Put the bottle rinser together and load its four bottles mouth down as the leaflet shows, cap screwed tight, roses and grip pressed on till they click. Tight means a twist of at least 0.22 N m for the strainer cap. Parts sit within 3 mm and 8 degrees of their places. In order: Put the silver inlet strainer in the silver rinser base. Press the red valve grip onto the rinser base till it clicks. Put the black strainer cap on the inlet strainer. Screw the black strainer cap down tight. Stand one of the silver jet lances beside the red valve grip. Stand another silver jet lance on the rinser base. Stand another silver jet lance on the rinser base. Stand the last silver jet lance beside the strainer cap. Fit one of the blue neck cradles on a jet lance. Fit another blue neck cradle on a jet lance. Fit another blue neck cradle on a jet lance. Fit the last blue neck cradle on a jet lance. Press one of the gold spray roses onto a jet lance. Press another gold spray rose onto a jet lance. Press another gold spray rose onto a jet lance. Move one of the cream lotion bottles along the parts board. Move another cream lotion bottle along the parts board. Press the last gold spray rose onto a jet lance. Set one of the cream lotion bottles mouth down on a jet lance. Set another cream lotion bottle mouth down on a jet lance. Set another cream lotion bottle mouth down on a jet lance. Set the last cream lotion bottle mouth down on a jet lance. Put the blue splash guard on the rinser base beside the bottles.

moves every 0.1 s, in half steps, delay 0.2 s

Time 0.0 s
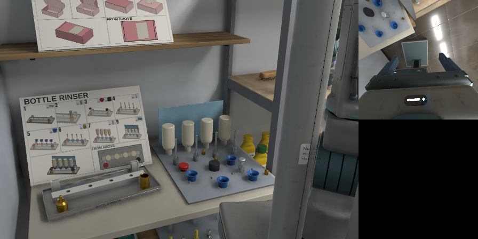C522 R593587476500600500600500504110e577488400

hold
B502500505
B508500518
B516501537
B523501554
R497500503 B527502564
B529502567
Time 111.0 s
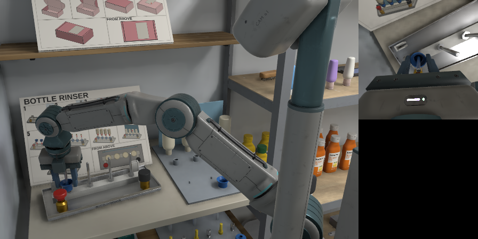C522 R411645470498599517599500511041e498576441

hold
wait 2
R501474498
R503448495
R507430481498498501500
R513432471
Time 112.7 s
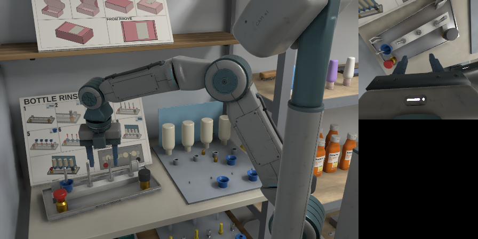C522 R445626468498599513599501511058e526551436

R610502523498500499500
R610502523498500499500
R610502523498500499500
R610502523
R610506523496500499500
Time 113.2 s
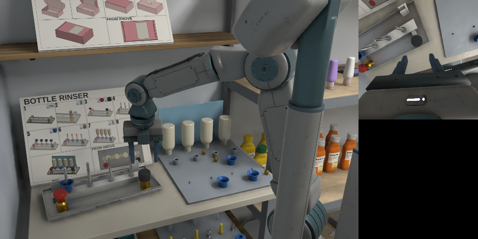C522 R474627475498599511599501511058e547542430

R610514521
R608524521495502497500
R605532520493500498500
R604540521493500498500
R601546519493500498500
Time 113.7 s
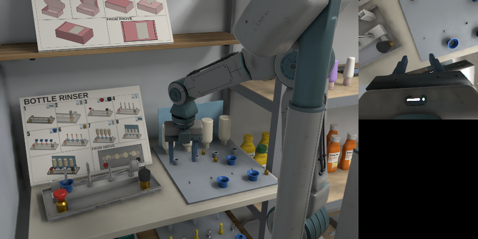C522 R503630481499600508599500511058e562538421

R599546518493500498500
R592544517493500498500
R575534514494502500500
R553524510
R528512504498500499500
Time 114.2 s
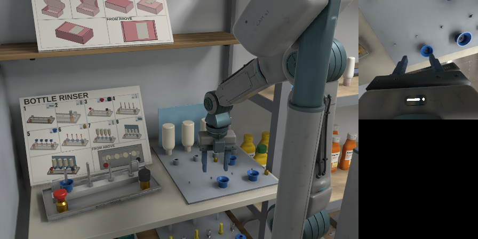C522 R528642486500600501599500511058e566538420

hold
hold
hold
hold
R498522501
R498544501
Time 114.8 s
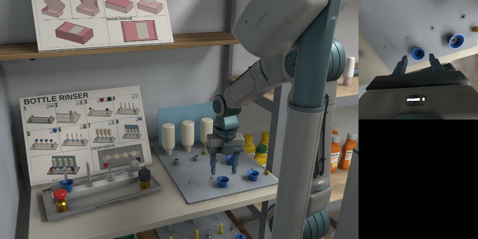C522 R533644487500600499599500511058e566538421

R499548502
R500534500
R502518499
hold
hold
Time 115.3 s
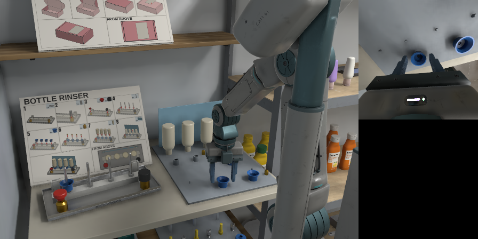C522 R533653487500600499599500511058e563539426

hold
R500500500500500500482
hold
hold
hold
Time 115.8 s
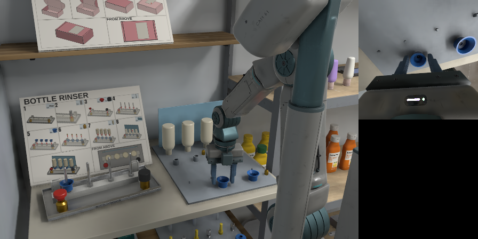C522 R533653487500600500599500511041e563539426

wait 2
R498482499
R492464500
R477460498500502500500
R456468498500504500500
R432468494500506500500
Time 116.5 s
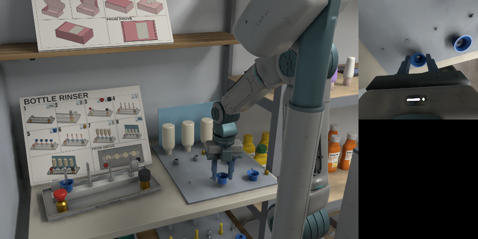C522 R532649487500600500599500511041e564539424

R415462493500508500500
R404460492500508500500
R400460493500508500500
R400460493501508502500
R400462491501510502500
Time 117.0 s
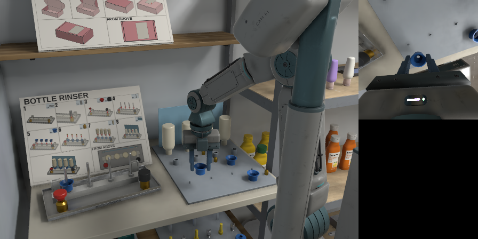C522 R511639485500600500600500505041e561539425

R400464491501508502500
R398468492500508500500
R398470492500506500500
R397470490500506500500
R399470489501506502500
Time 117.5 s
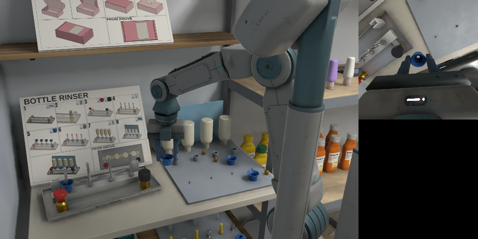C522 R485629482500600500600500497041e552541431

R397472490501508502500
R397474490500508500500
R400478491500506500500
R402484492501504502500
R405490494501504502500
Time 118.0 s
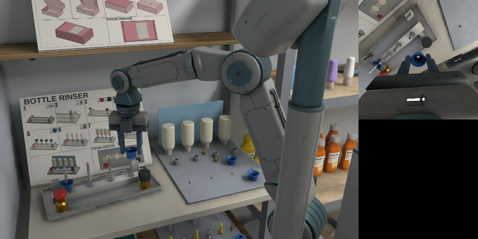C522 R458622479501600500600499490041e536547438

R407496495500506500500
R413500495
R426502496501504502500
R441506496
R462512498501502502500
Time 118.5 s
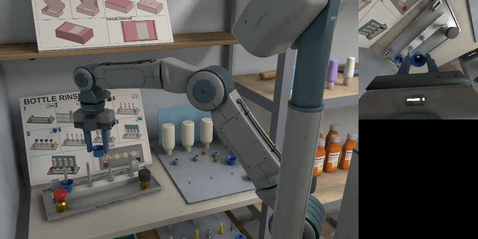C522 R434620477501600500599499486041e517559444

R482520501
R494514502
hold
hold
hold
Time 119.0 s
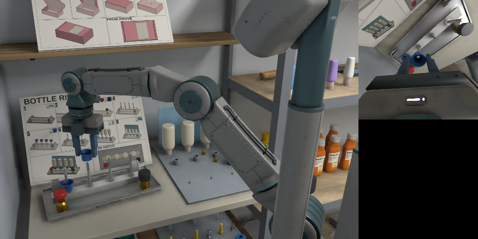C522 R427623477500600500599500485041e509566445

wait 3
R500502500
R500506500
R500510500
R500512500
R500512500
R500512500
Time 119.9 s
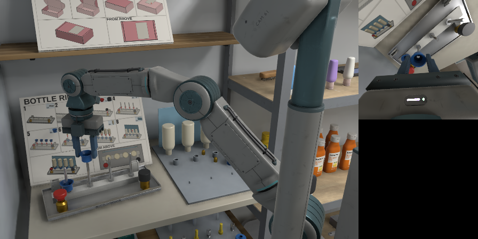C522 R427624477500600500599500485041e509566445

R502512499
R502510499
R500506500
hold
hold
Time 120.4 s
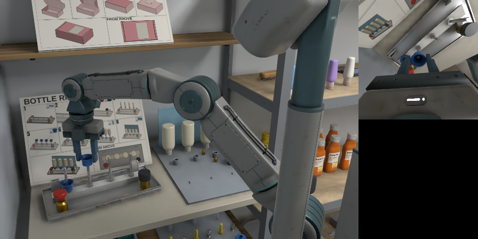C522 R427628477500600500599500485041e509566446

hold
R500522500
R500546500
R501560502
R502558499
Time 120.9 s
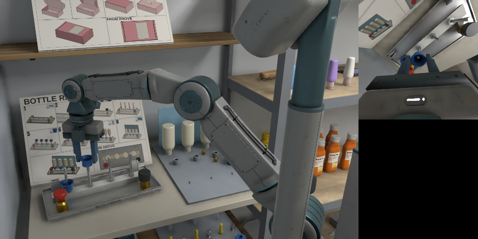C522 R426629477499600500599501485041e509566446

R502552499
R500544500
R500526500
R500510500
hold
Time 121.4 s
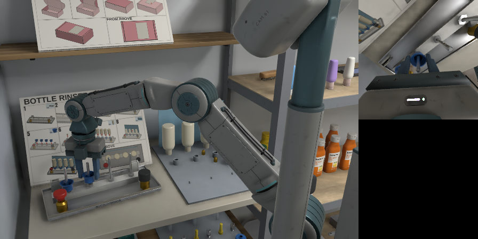C522 R426644477500600500599500485041e507568447

hold
R500500500500500500517
hold
hold
hold
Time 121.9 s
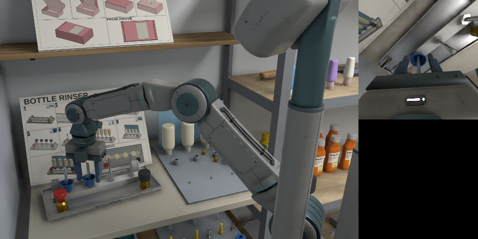C522 R426645477500600500599500485058e507568447

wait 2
R501468502
R501438502
R502418506
R505422511
R521434517
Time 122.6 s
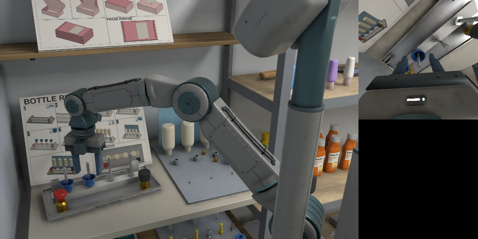C522 R427637477499600500599501485058e508567446

R543452519
R570470526
R590482533
R606490536
R610496537
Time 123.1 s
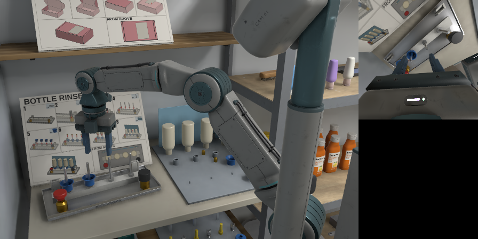C522 R437623483499600500599501485058e515561446

R612498537
R610496537
R610496535
R610496535
R610496535
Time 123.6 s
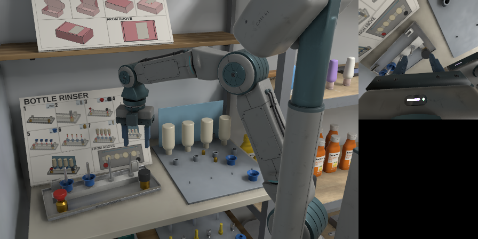C522 R466622493499600500599501485058e535549443

R610496535
R610498535
R610500537
R610508537
R607520538
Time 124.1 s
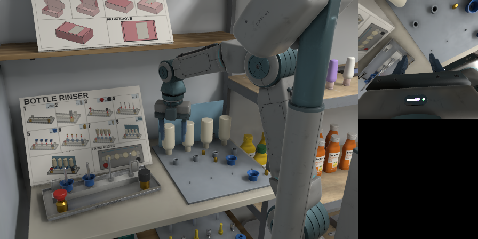C522 R495622502499600500599501485058e550543438

R600534538
R596546539
R594554540499500498500
R593556540
R590558539
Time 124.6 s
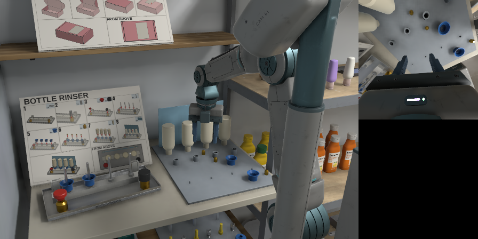C522 R521630513499600500599501485058e557541437

R586554538
R569544530
R548530522
R524514510
hold
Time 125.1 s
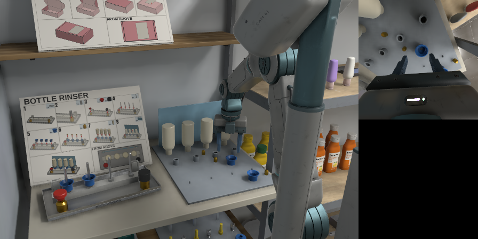C522 R542643523500600500599500485058e559544446

R500500500
hold
hold
R500522500
R499542498
R500546500
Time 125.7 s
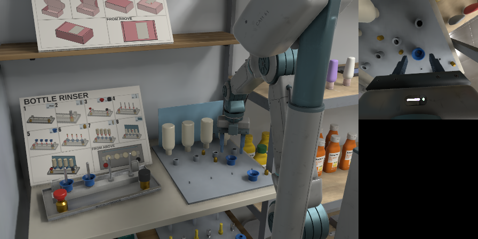C522 R544645524500600500599500485058e559544447

R500532500
R500518500
hold
hold
hold
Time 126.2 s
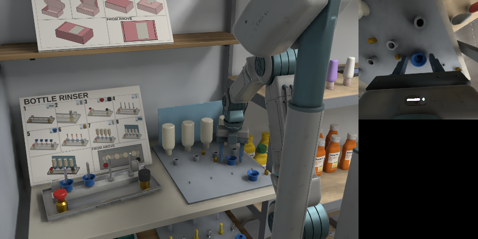C522 R544653523500600500599500485058e558546451

R500500500500500500482
hold
hold
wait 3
R498482499
R491462496
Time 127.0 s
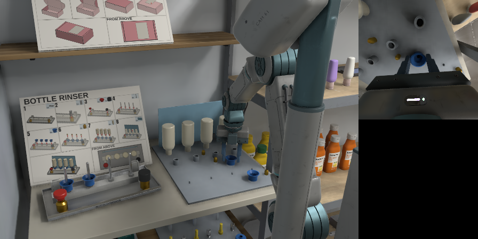C522 R544653523500600500599500485041e558546451

R476456488
R457462479
R433460469
R419454463
R411450459
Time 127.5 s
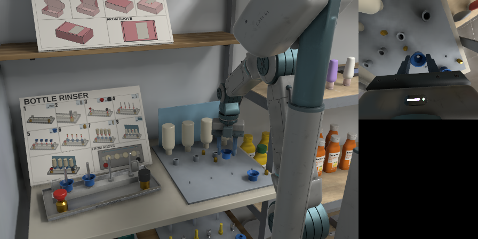C522 R538645520500600500599500485041e558544446

R411452459
R407454460
R406458462
R403462465
R401468466
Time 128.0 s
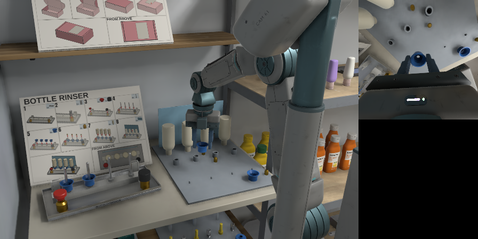C522 R514632509500600500599500485041e556542438

R400472468
R400472468
R400472468
R400472468
R400478468
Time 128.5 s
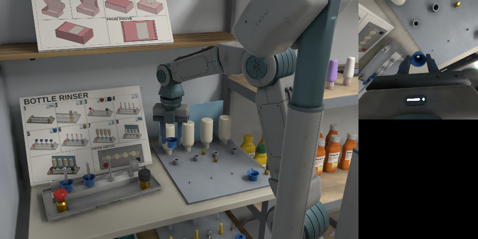C522 R488624500500600500599500485041e549543439

R400482468
R404490469
R409496472
R411502473
R415506472
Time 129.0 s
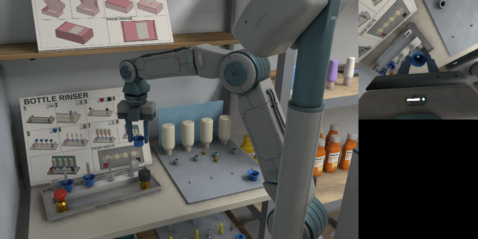C522 R462619491500600500599500485041e536548442

R424510476
R440510480
R461516488
R482520495
R494514500
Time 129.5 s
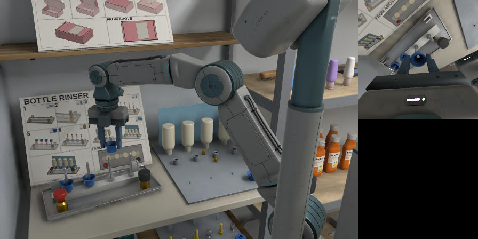C522 R443621485500600500599500485041e522556445

hold
hold
R502500499
hold
hold
R500500500
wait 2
R500502500
R500506500
R500510500
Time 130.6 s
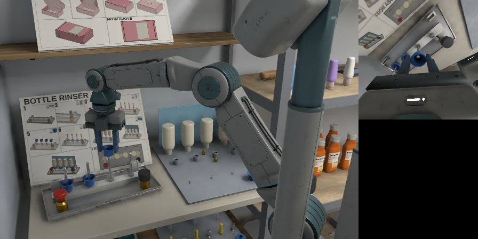C522 R442623485500600500599500485041e520557446

R500512500
R500512500
R500512500
R500512500
R500512500
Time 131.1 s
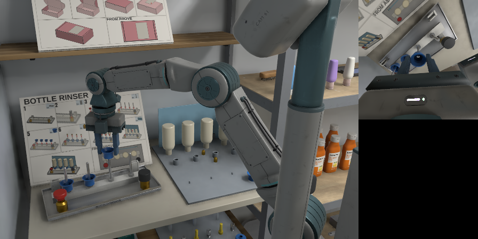C522 R441626485500600500599500485041e520558446

hold
R500502500
hold
hold
R500522500
R500546500
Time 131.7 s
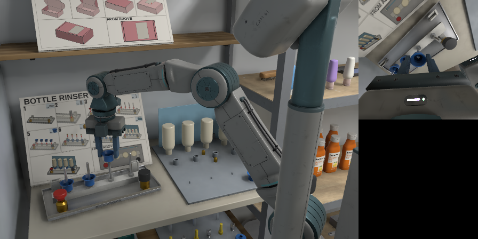C522 R441628485500600500599500485041e520558446

R500560500
R500558500
R500554500
R500546500
R502526499
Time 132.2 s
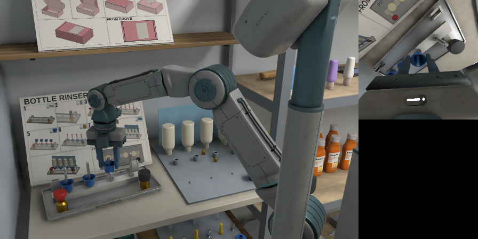C522 R441639484500600500599500485041e518559447

hold
hold
R500500500
R500500500500500500517
hold
hold
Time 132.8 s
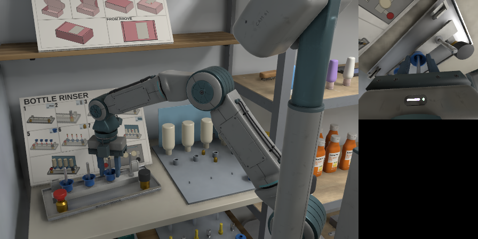C522 R441645484500600500599500485041e517560448

hold
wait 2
R500470500
R499440498500498500500
R501420496501494502500
R505420495500492500500
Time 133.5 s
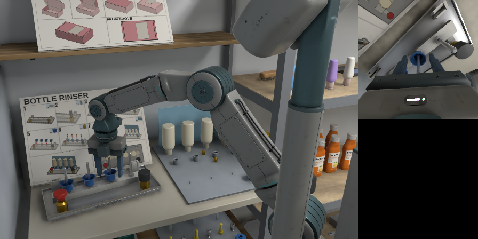C522 R441643484500600500599500485058e517560448

R516432498500494500500
R531450500500494500500
R557472504
R582484510500496500500
R599496513498494501500
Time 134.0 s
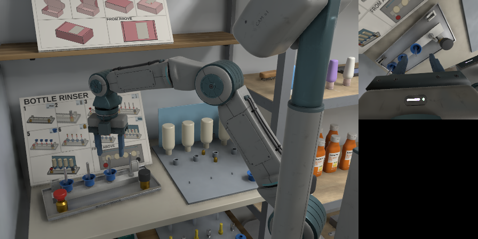C522 R445625484499600500600501490058e523555445

R606502514498494499500
R610506513499496498500
R610506513500496500500
R610506514500496500500
R610506514499494498500
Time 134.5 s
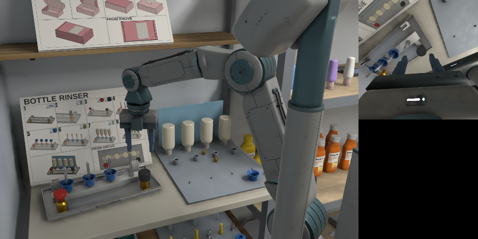C522 R469624487500600500600500495058e541545439

R610506514
R610504514500496500500
R610506513500496500500
R610506513499494498500
R608510513499494498500
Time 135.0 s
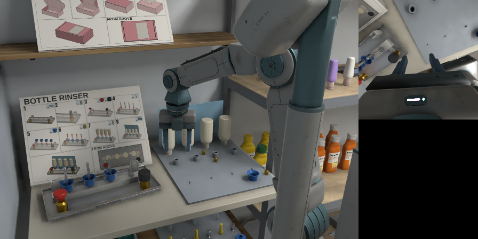C522 R498626491499600500600501499058e556540430

R608516513499496498500
R607526509500496500500
R604534508500494500500
R602540506499494498500
R599544505501494498500
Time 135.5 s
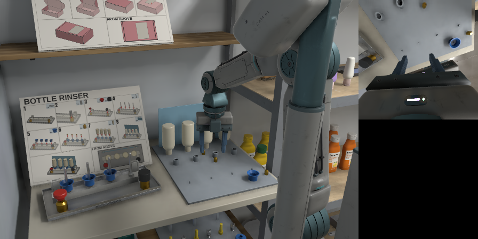C522 R527630495499600500600501504058e565538422

R597546506502494499500
R591544505500494500500
R572536505499496498500
R551524502
R527512501
